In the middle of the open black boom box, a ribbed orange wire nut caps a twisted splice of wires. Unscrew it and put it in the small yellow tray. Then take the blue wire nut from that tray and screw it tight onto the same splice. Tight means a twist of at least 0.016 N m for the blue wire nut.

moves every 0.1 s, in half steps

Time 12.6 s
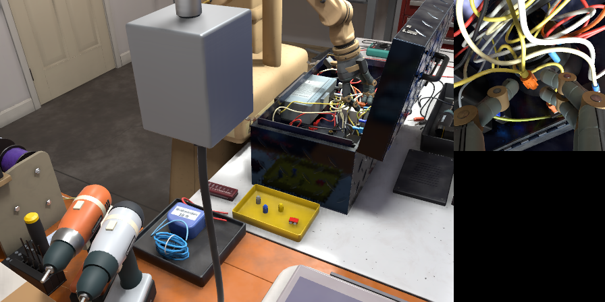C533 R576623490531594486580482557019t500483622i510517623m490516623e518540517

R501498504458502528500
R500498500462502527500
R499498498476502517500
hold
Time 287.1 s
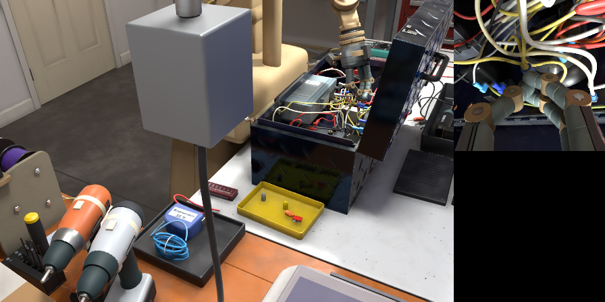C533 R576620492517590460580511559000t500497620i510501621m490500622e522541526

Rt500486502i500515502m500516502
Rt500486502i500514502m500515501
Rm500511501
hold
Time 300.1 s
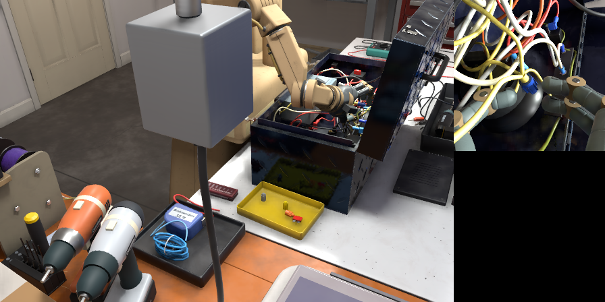C533 R578626491573544552546412509020t500482608i510517609m490517609e513564491

hold
Rt500500501
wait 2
Rt500505500i500495500m500495500
hold
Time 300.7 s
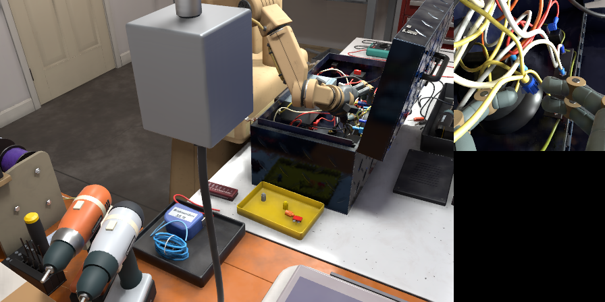C533 R579626491573544552546412509019t500483609i510516609m490516609e513564492

hold
Rt500503500i500495500m500495500
R498498501t500503500i500495500m500495500
Ri500495500
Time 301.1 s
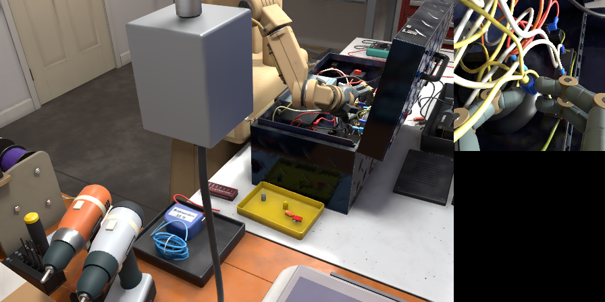C533 R579626491573544552546412509008t500488609i510510609m490510609e514564492

Rt500504499i500495500m500495500
Rt500504499i500495500m500495500
Rt500500499i500499500m500495500
Ri500500499m500495500
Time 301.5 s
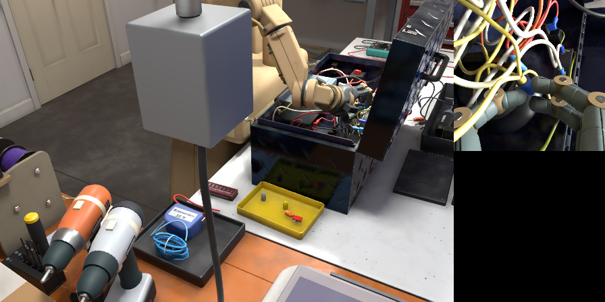C533 R579626491573544552546412509002t500490609i510507610m490505609e514564492

Rt500499499m500495500
Rm500495500
Rt500504499i500497499m500499499
Rt500507496i500494497m500498497
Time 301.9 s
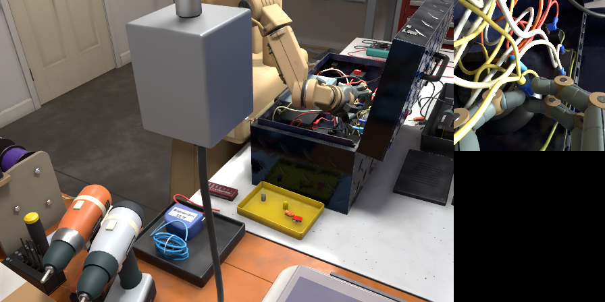C533 R579626491573544552546412509000t500489608i510508609m490500609e514564492

Rt500509495i500492496m500497496
hold
hold
Rm500498499
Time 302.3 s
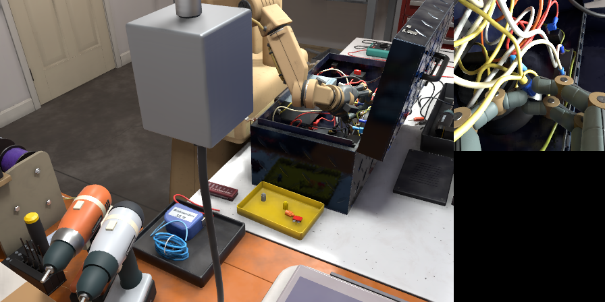C533 R579626491573544552546412509000t500491608i510508610m490499607e514564492

R498498501493500504500
R498498501482502511500
R498498501473502516500
R496498501470500519500
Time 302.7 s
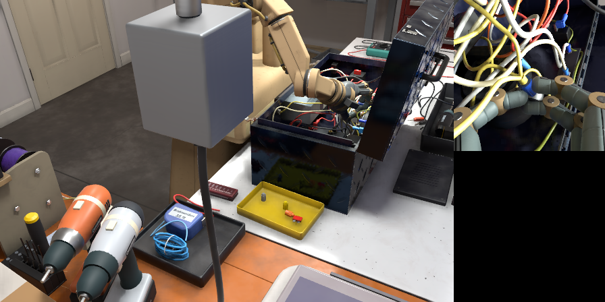C533 R579626491571552547551415516000t500491608i510508610m490499607e514558495

R496496501470500519500
R498496501470500519500
R498498501471502521500
R498498501471502521500
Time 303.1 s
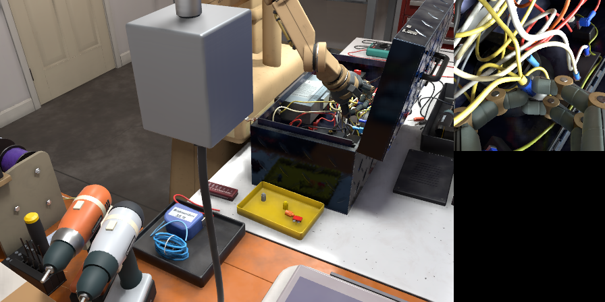C533 R578626491561573530564432536000t500491608i510508610m490499607e515549501

R496498501470500519500
R496498501472500518500
R498498501472502520500
R498498501471502521500
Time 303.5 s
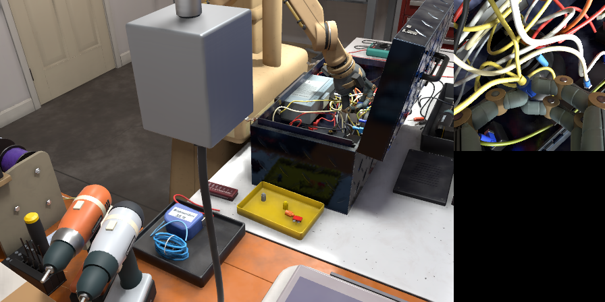C533 R578626490550586512573451549000t500491608i510508609m490499607e516544509

R498498501470500519500
R498498501470500519500
R498498501470502519500
R498498501472502518500
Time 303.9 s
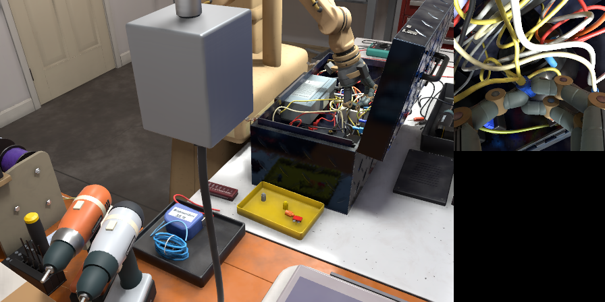C533 R578626490537593491578474557000t500492608i510508609m490499607e519542515

R496498501472502518500
R496500501471502521500
R498500501469502521500
R498498499468502519500
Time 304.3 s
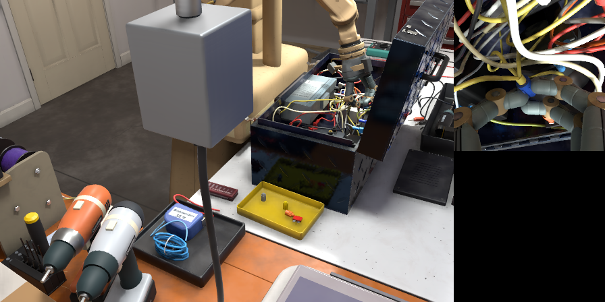C533 R578626490523593470581499559000t500492608i510507609m490499607e523543521

R498498499477500513500
R498498499489500505500
hold
hold
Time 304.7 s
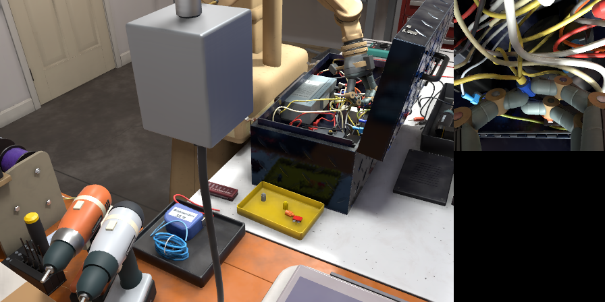C533 R578626490517590460580510558000t500492608i510507609m490499607e525545524

Rt500506497i500493497
Rt500502499i500498499m500499500
Rt500499500i500501500m500501500
Rm500502500
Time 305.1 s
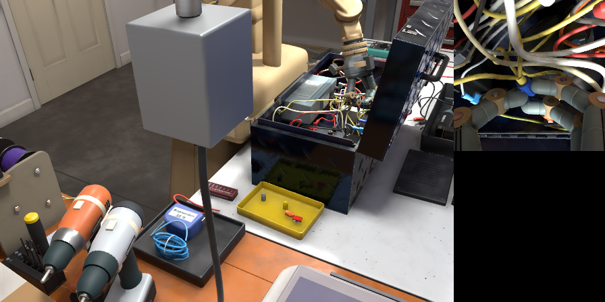C533 R578626490517590460580510558000t500491608i510508609m490499607e525545524

Rt500498500i500502500m500503500
Rt500498499i500503500m500503500
Rt500494500i500506500m500508501
Rt500492500i500508500m500514501
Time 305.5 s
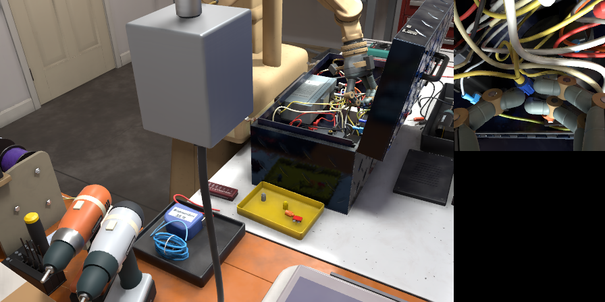C533 R578626490517590460580510559003t500489608i510510609m490502607e525545524

Rt500494500i500506499
Rt500497500i500503500m500509501
Rm500505501
hold
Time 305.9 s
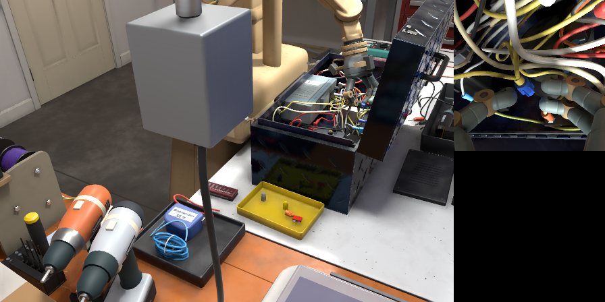C533 R578626490517590460580510559019t500482608i510516609m490515608e525545524

R496500499502500499500
R496500499518500489500
R496500499535498478500
R495498497542498474500
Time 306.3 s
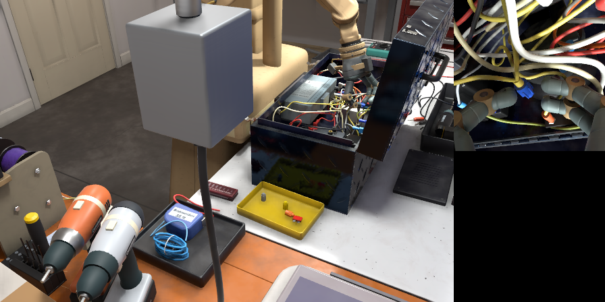C533 R578626490525593473580496559020t500482608i510516609m490516609e522543521

R495500497542500472500
R496500499542500472500
R498500499542498472500
R499500498544498471500
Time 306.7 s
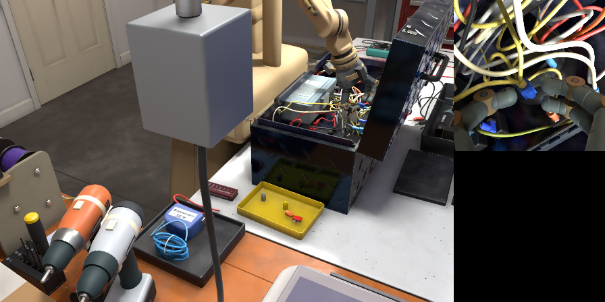C533 R578627490543590502576462553020t500482608i510516609m490516609e517543512

R499500498544498471500
R498500499541498470500
R498500499541498470500
R498500499542498472500
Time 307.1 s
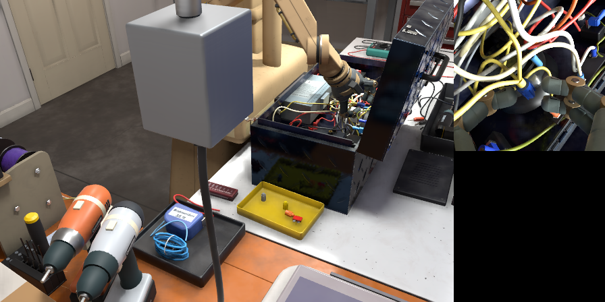C533 R578626491561573530564432536020t500482608i510516609m490516609e515549501

R498500501542498472500
R498502501542498472500
R496502499540498472500
R496500499524500483500
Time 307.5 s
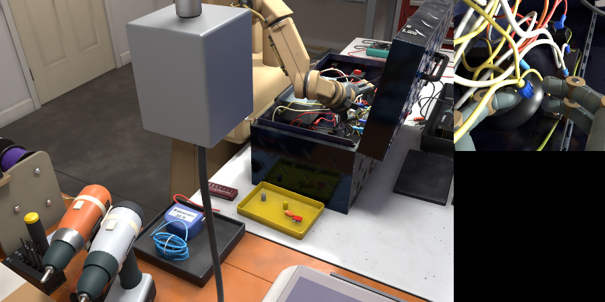C533 R579626491571550548550415515020t500482608i510516609m490516609e514562492

R498498501509500493500
hold
R496500501
Rt500504500i500497500m500498500
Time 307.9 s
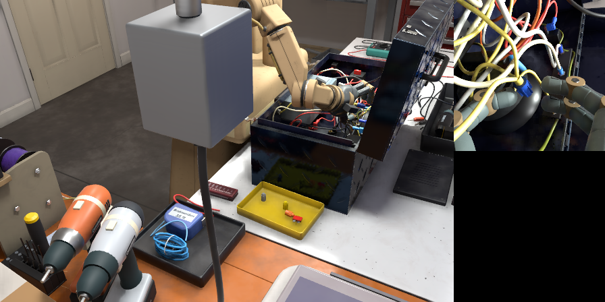C533 R579626491574543552545411509020t500483608i510516609m490516609e513564492

Rt500506500i500495500m500495500
Ri500495500
Rt500504500i500495500m500495500
Rt500503500i500495500m500495500
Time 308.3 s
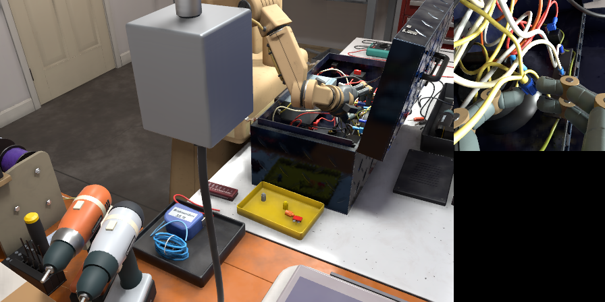C533 R578626491574543552545411509010t500488608i510512609m490512609e513564492

Ri500495500m500495500
Rt500503500i500495500m500495500
Rt500503500i500495500m500495500
R498500501498500501500t500499500i500500499m500495500
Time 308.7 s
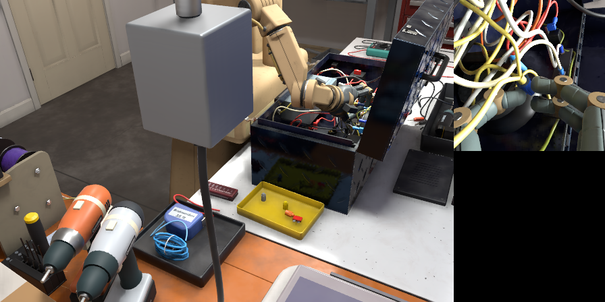C533 R578626491574543552545411509003t500490609i510508610m490506609e513564492

R498500501488500508500i500500499m500495500
R498498501475502515500m500495500
R498496501471502521500t500501499i500499499m500497500
R498496501471500521500t500506497i500495498m500498498
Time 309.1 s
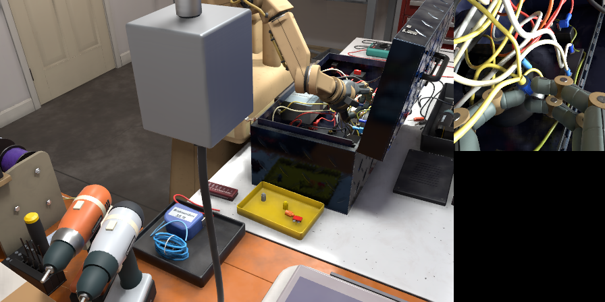C533 R579626491569558544554419522002t500489608i510508609m490501609e514556495

R498498501471500521500t500511494i500492496m500495496
R498498501470502519500t500512493i500490495m500494495
R496496501470502519500t500510494i500491495m500496497
R496496501471500521500t500507496i500492496m500498499
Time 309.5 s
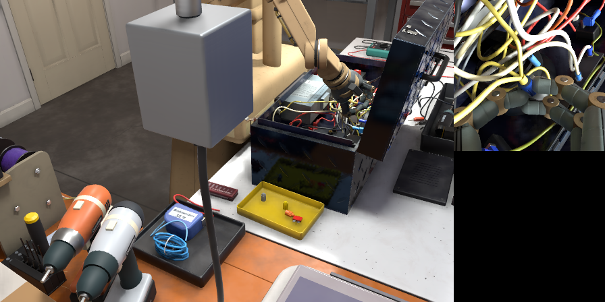C533 R578626491560575528565434538000t500492608i510508610m490499607e515548502

R498498501469500521500
R498498501468500519500
R498498501470502519500
R496498501471502521500
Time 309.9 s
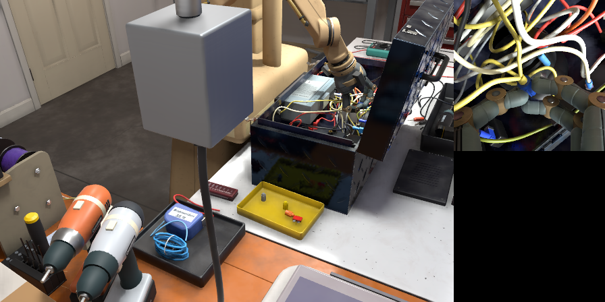C533 R578626490547588508574456551000t500492609i510508610m490499607e517543510

R496498501471500521500
R499498502470500519500t500508494i500491495m500497498
R499498502470502519500
R498498501470502519500i500490495
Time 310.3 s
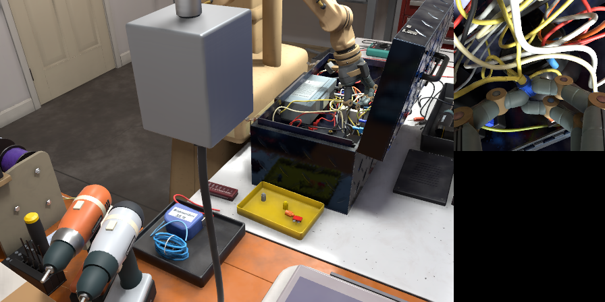C533 R578626490534593487579479558000t500492608i510508610m490499607e519542517

R498500499471502521500
R498500499469502521500t500508494
R498498499468502519500t500509494m500496497
R498498499469502517500
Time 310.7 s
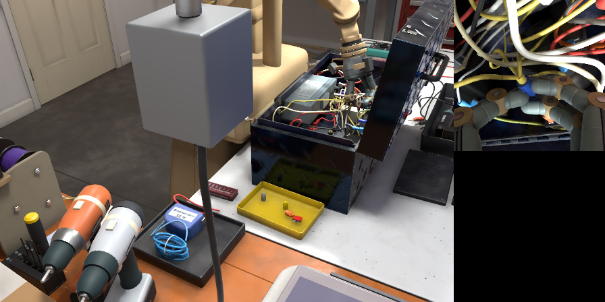C533 R578626490520592465580505559000t500492608i510508610m490499607e524544523

R498498499482502511500i500490495
R498498501493500504500
R496498499t500508495i500491496m500497498
Rt500506496i500493497m500499499
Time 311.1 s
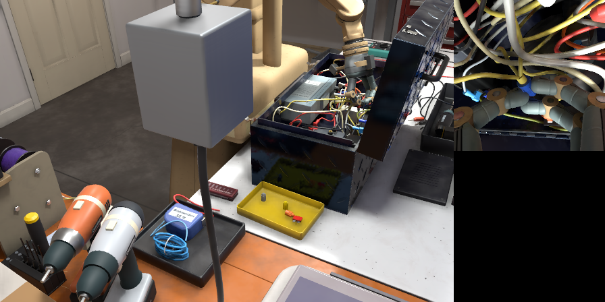C533 R578626490515589457580514558000t500492608i510508610m490499607e525546525

hold
R498500499501500502500
R498500499499504513500
R498500499498508523500
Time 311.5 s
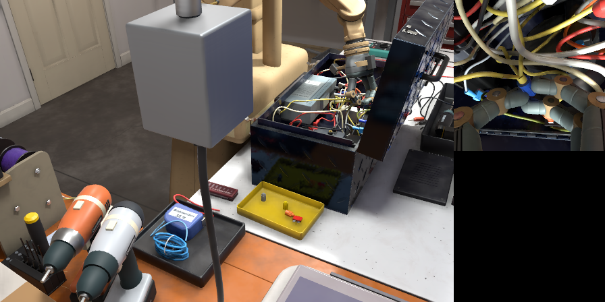C533 R578626490511590457580518557000t500492608i510508610m490499608e527547525

R498500501497510528500
R498502501497510528500
R498502501499506517500i500492496m500498499
Rt500508495i500491495m500497498
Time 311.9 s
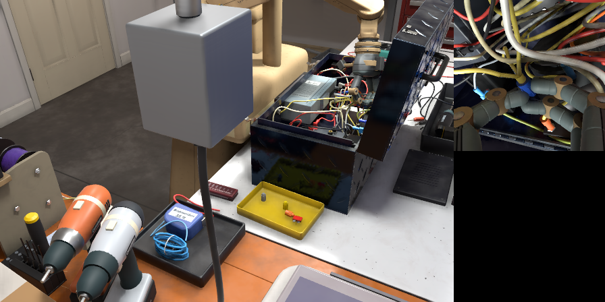C533 R578626490492589456579533552000t500492608i510508610m490499607e532558525

Rt500509494i500490495m500496498
Rt500510493i500489494m500495497
R496500499t500511492i500488493m500494496
Rt500512491i500487493m500493495
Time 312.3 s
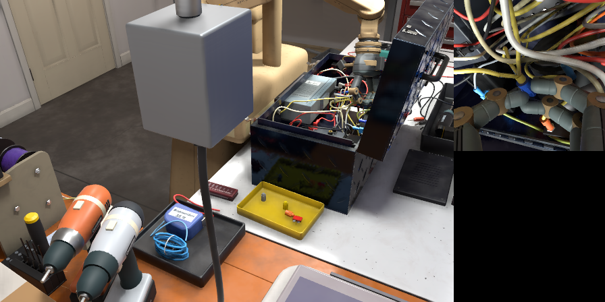C533 R578626490492589455579533552000t500492608i510508610m490498608e532558525

hold
Rt500510493i500489494m500496497
Rt500506496i500492496m500499499
Rt500505496i500493496m500500499
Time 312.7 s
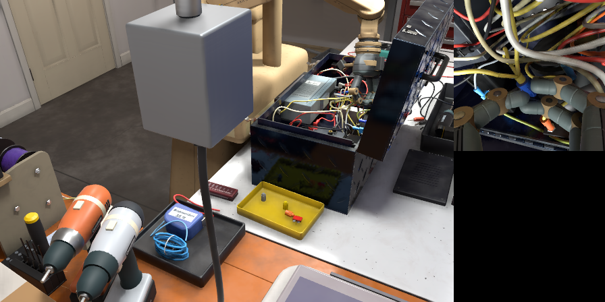C533 R578626490492589455579533551000t500493608i510507610m490498608e532558525

Rt500500498i500498498m500506501
Rt500493500i500506499m500514501
Rt500490500i500510499m500514501
Rt500490501i500510500m500518502
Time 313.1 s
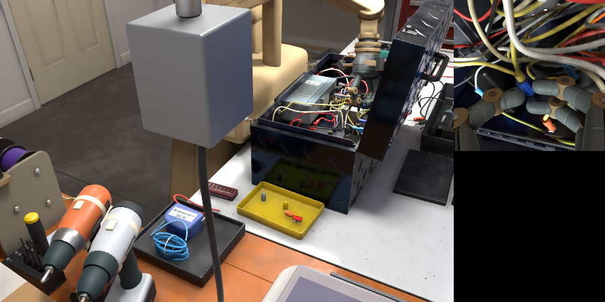C533 R578626490492589456579533551003t500489608i510509609m490503607e532558525

Rt500494500i500509500m500516502
Ri500507500m500514501
Ri500506500m500511500
Rm500508501
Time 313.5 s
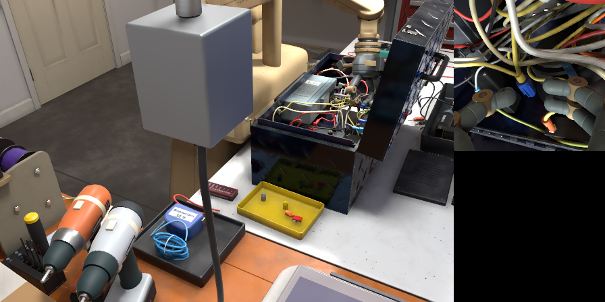C533 R578626490492589455579533552024t500481608i510518609m490520608e532558525

Rm500505501
R499494502501500498500m500503501
R497482505507498490500i500502501m500502501
R494474508512498484500i500501501m500500501
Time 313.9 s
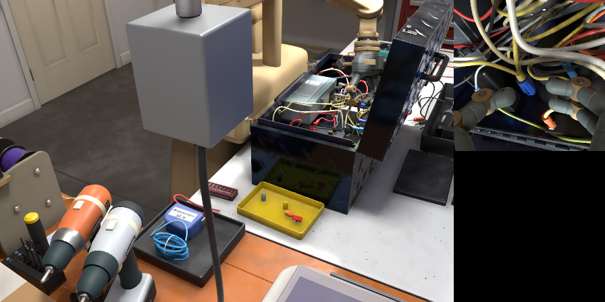C533 R578625490493590457579531552026t500481608i510520609m490523609e531555525

R491476505515498479500i500500501m500498501
R489484499518498476500i500497500m500495500
R489488497520498476500m500495500
R489490499520498476500m500496499
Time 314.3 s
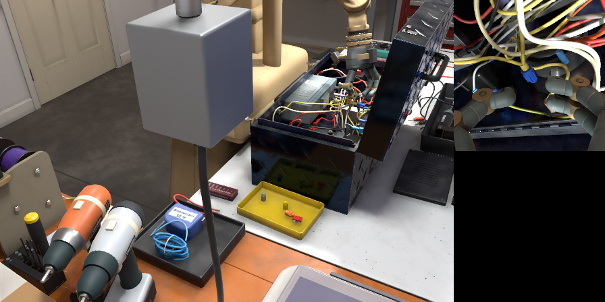C533 R577621491511595470582508557024t500481608i510519609m490520610e523544522

R489490499518496476500
R489490499518496474500i500499500
R489490499518498474500
R489490497517498479500
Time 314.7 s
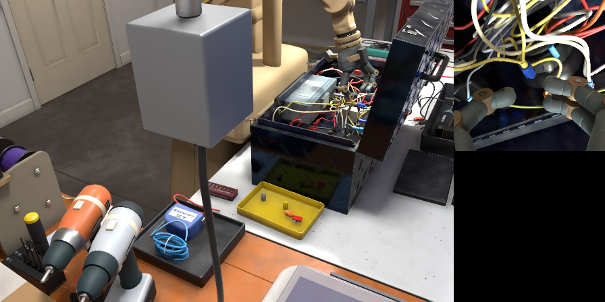C533 R576619491528594482580487558023t500481608i510518609m490518609e516538519

hold
R498498499503500497500
hold
hold
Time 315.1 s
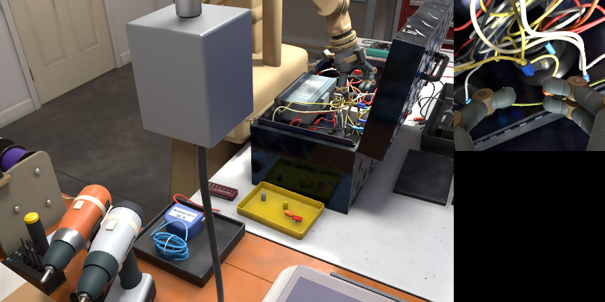C533 R575618491535593488579478558022t500481608i510518609m490518609e515537518

R473462506503500497500t500496500i500504500m500504500
R449422512509500495500t500494500i500506500m500506500
R440408515511498495500
R444416514509498495500
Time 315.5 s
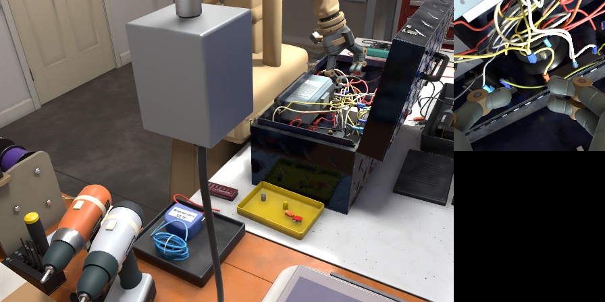C533 R567605493538592493578473557031t500477608i510522609m490522609e504529522

R465448508
hold
R498498499
hold
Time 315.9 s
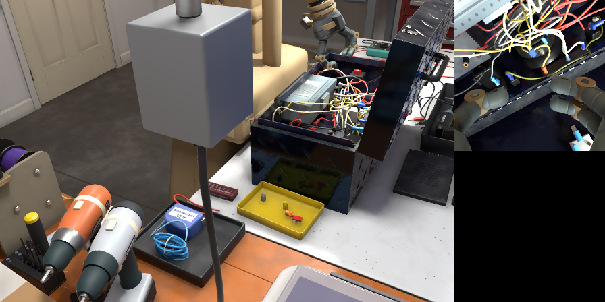C533 R563599494538592494577471557034t500475608i510523609m490524609e499526524

hold
hold
hold
hold
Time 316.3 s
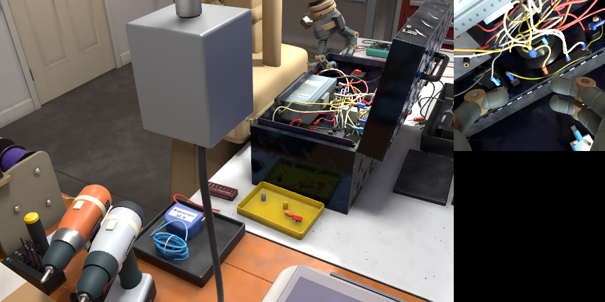C533 R563598494538592495577471557034t500475608i510523609m490524609e499526524

hold
hold
hold
hold
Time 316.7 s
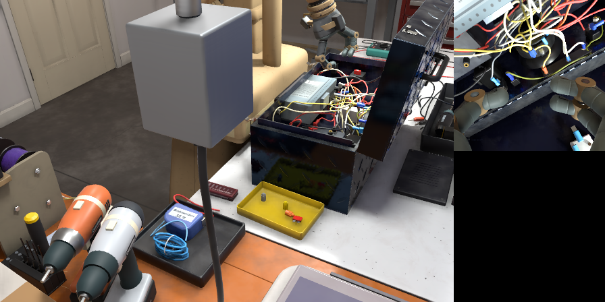C533 R563598494538592495577471557034t500475608i510523609m490524609e499526524

done
